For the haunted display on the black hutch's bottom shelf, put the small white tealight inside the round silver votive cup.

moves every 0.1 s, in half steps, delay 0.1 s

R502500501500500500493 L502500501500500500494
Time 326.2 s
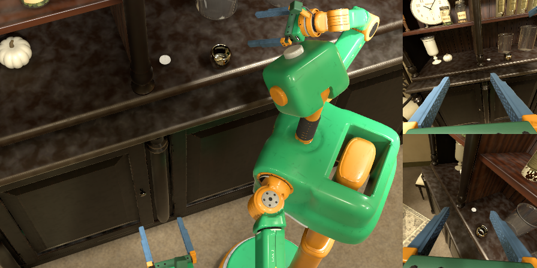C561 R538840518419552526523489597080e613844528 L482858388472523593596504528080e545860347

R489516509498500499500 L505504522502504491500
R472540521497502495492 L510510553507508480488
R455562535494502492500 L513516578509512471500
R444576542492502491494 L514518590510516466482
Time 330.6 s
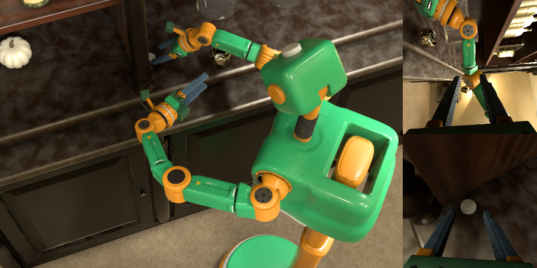C561 R467925558433572520528500596054e555882525 L507881505567506574505400504038e492865417

R480520499502500510500
R488520498503500505500
R494518498
R498514496502500501500
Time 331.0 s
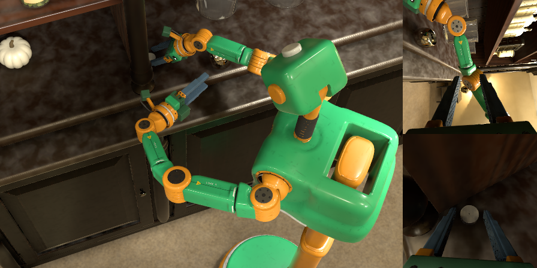C561 R462930559429567521528500596054e549882521 L508881505567507574505400504038e492865417

R499506494
hold
hold
R505498494500500500480
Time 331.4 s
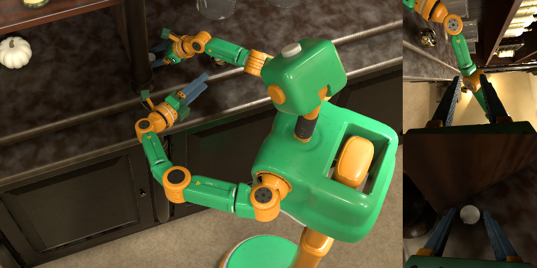C561 R461932559429567521528500596054e547880519 L508881505567506574505400504038e492865417

hold
hold
hold
R507492495
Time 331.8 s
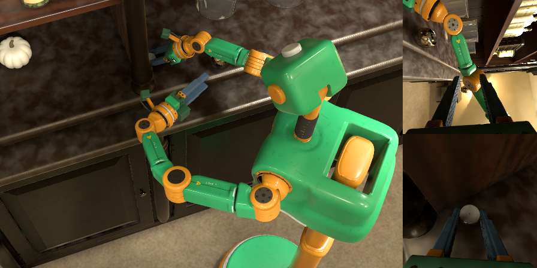C561 R461932559429567521528500596037e547880519 L508881505567506574505400504038e492865417

R515472494500500500496
R527450489500496500500
R545434475501484498500
R558426462500472497500
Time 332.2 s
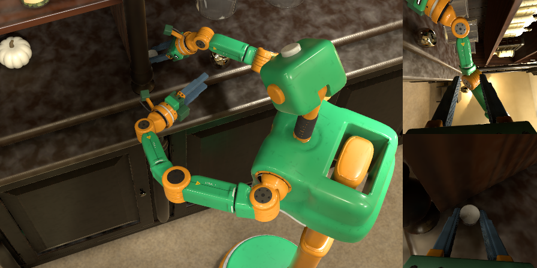C561 R465925558429567519526500596037e553883523 L508881505567506574505400504038e492865417

R565426453498464496500
R569428446497460495500e555486531
R568432440497458497500
R568434440497458497500
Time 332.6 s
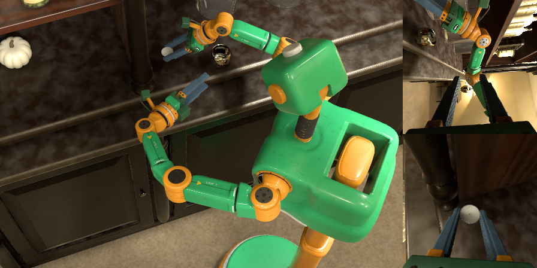C561 R478910548428569502502500600037e568882531 L508881505568506573505400504038e492865417

R570436438497458500500
R570436438497458500500
R572438435496458502500
R569438436495460503500
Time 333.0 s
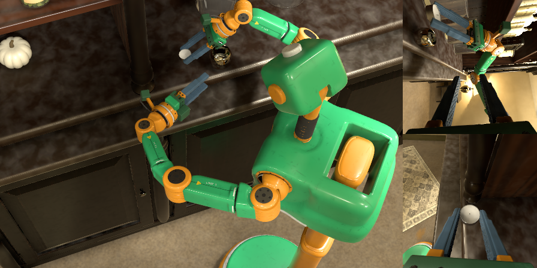C561 R493897536430569481474500596037e579877535 L508880505568506573505400504038e492865417

R571440434496460505500
R569442433495458506500
R569444430495460506500
R561450431496462507500e517496498
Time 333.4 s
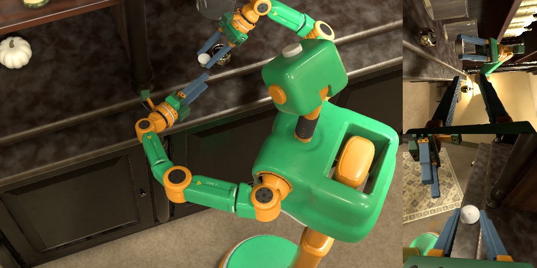C561 R507885523436566461448501586037e589871537 L508880505568506573505400504038e492865417

R538472436496470507500e503508497
R515494445496480505500e497512497
R503500466496490502500
hold
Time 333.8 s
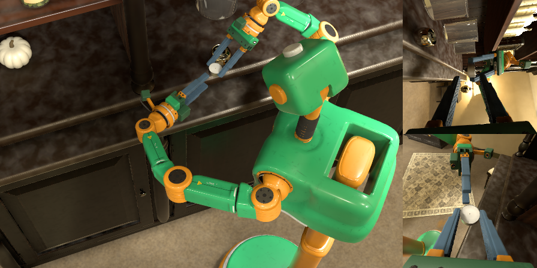C561 R514881512441563449434500575037e591871536 L508881505567506574505400504038e492865417

hold
hold
R504500495 L504498495
hold
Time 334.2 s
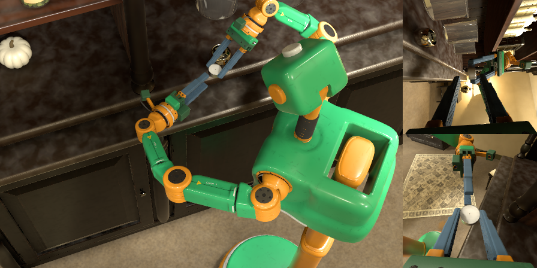C561 R514880511442562448433500575037e591871536 L508881505567506574505400504038e492865417

L506498502
L513494513
L519494521
L523498522
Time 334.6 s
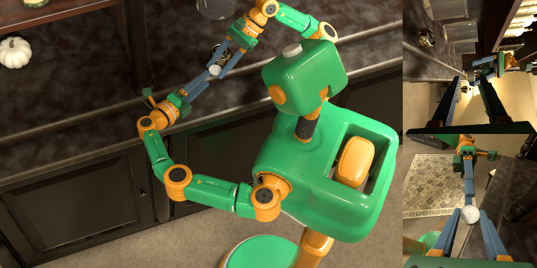C561 R513880511442562448434500575037e591871536 L509880507568506573505400504038e492865418

L520500517
L515500507
L507500501
hold
